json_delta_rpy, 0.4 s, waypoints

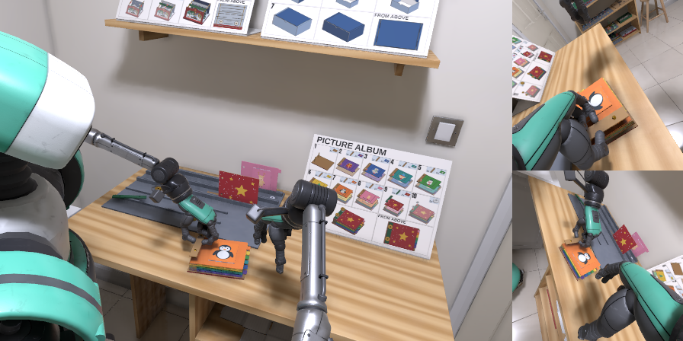R 481 19 168, -1 -2 -100, 6 100 -2, 86, tips 16 -4 124, 24 97 126, 6 97 125, -10 41 66, -21 39 60. L 394 241 47, -7 -9 -99, -82 58 1, 7, tips 18 -31 107, 18 -61 108, 6 -45 63, -10 -42 56, -22 -41 51. Base. Camera 147 -502 679, 42 78 -45, 89 -44 8

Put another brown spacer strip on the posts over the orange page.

{"right": {"position": {"x": -0.5, "y": 0.1, "z": 0.6}, "thumb": {"thumb_x": 0.0, "thumb_y": 0.1, "thumb_z": 0.0}, "index": {"index_x": 0.0, "index_y": 0.1, "index_z": 0.0}, "middle": {"middle_x": 0.0, "middle_y": 0.1, "middle_z": 0.0}, "ring": {"ring_x": 0.0, "ring_y": 0.1, "ring_z": -0.8}, "little": {"little_x": 0.5, "little_y": 0.3, "little_z": 0.1}}, "left": {"position": {"x": 0.1, "y": -0.1, "z": -1.7}, "rotation": {"roll": 0.6, "pitch": -0.5, "yaw": 0.5}, "grip": 0.00, "thumb": {"thumb_x": -1.0, "thumb_y": -10.0, "thumb_z": -6.0}, "index": {"index_x": 2.2, "index_y": 9.7, "index_z": -5.2}, "middle": {"middle_x": 0.0, "middle_y": 0.8, "middle_z": -0.3}, "ring": {"ring_x": 0.0, "ring_y": -1.0, "ring_z": -1.0}, "little": {"little_x": 0.9, "little_y": 1.3, "little_z": 1.3}}, "base": {"forward": -0.1, "left": 0.0, "turn_left": 0.0}}
